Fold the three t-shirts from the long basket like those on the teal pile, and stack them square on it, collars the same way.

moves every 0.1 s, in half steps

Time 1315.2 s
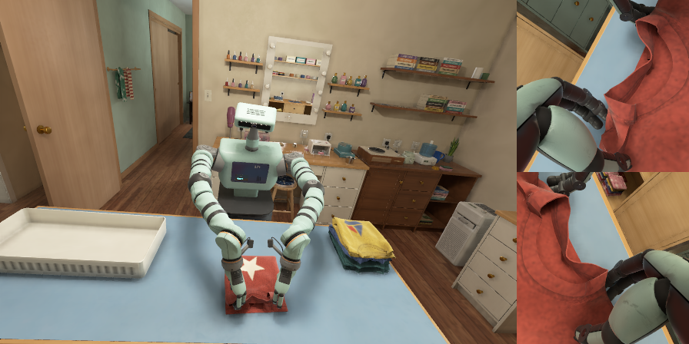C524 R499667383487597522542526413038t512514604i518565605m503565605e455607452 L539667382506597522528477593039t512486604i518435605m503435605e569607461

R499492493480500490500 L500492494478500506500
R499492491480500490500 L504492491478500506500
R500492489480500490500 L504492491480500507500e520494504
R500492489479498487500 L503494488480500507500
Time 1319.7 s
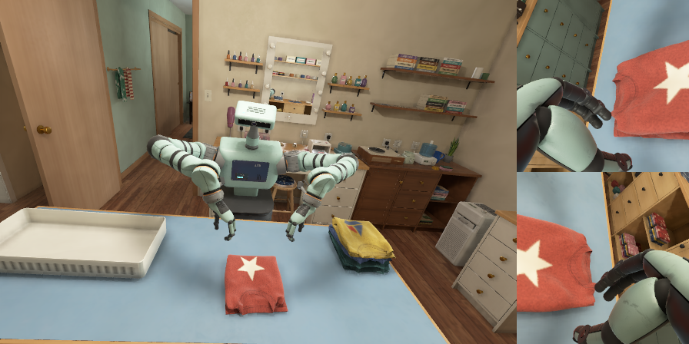C524 R482625408488599507579514441040t513513604i518566605m503566605e414578464 L548626408507599509568489572040t512487604i518434605m503434605e604581481

hold
hold
hold
hold
hold
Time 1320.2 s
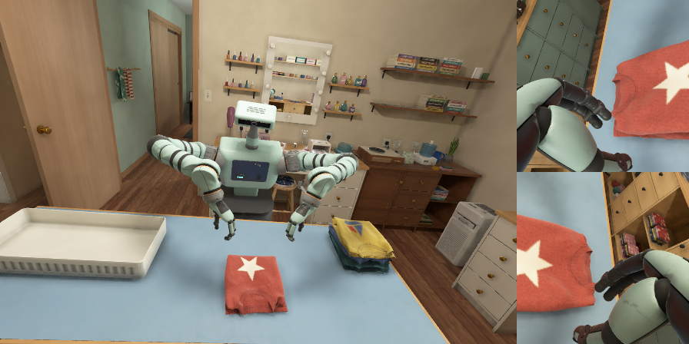C524 R482625408487599508579515441040t513513604i518566605m503566605e414578464 L548626409507599509568488572040t512487604i518434605m503434605e604581481

R505514493495492496500e503530488 L496514490496508500500e497528486
R509532482490482494500 L493532480490518503500
R510540476490478494500 L493540474489522506500
R512532477488478493500 L493532475487522506500
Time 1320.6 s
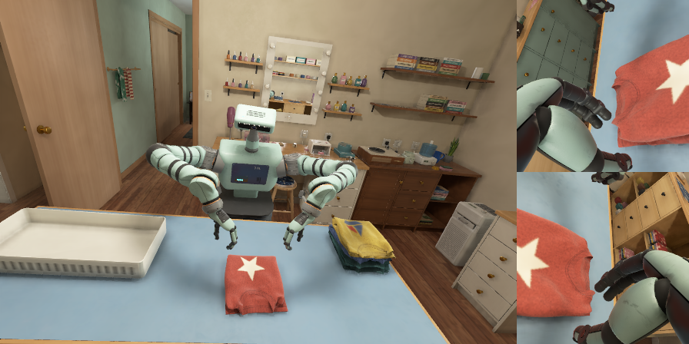C524 R484633403491600500587508451040t513513604i518566605m503566605e414585461 L547633403505600502578495563040t512487604i518434605m503434605e604588478

R511538483488478493500 L492536482487522506500
R509538482488478493500 L493536480487522506500
R510538480488480493500 L495538476487520506500
R512538477490480494500 L493538475487520506500
